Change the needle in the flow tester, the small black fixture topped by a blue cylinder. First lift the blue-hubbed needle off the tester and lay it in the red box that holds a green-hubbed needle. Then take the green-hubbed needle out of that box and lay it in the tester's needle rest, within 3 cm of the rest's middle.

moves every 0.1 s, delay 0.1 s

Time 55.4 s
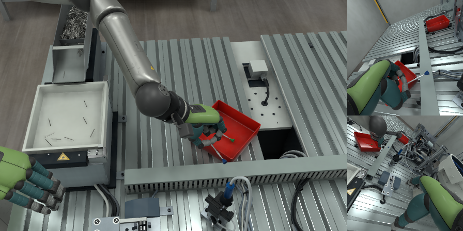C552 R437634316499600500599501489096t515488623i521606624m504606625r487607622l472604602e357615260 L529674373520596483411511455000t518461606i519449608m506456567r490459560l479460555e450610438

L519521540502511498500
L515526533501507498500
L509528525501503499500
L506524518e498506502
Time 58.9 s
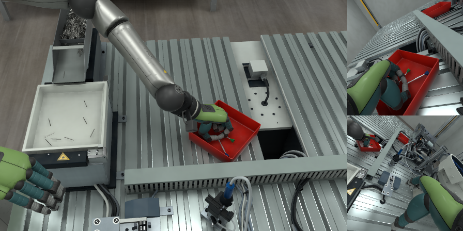C552 R437634316499600500599501489096t515488623i521606624m504606625r487607622l472604602e357615260 L536700390520596483407514467000t518461606i519449608m506456567r490459560l479460555e446620442

Lt500502500i500498500
Lt500503500i500497500
Lt500506501i499492500m500500502r500500502l500500501
Lt500504500m500500504l500501502
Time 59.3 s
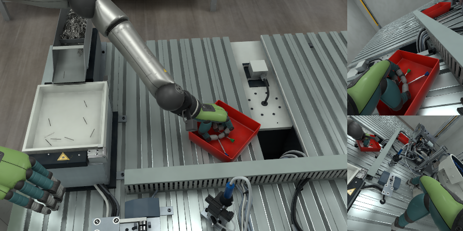C552 R437634316499600500599501489096t515488623i521606624m504606625r487607622l472604602e357615260 L536700390520596483407514467000t518463606i519446608m506456567r490459560l479460555e446620442

Lt500501500m500500505r500500503l500501504
L501498502500500501500t500501500i499497500m500500504
L502492505500500503500r500500502
L503491510500499506500m500500502r500500502l500500501
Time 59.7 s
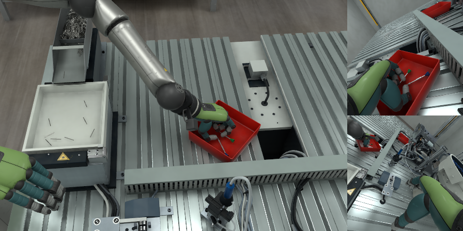C552 R437634316499600500599501489096t515488623i521606624m504606625r487607622l472604602e357615260 L537698391519597483406512467004t518467606i518439608m507456573r490459564l478461558e446619443

L504497513501498509500
L504502513501499508500r500500502
Ll501500501
hold
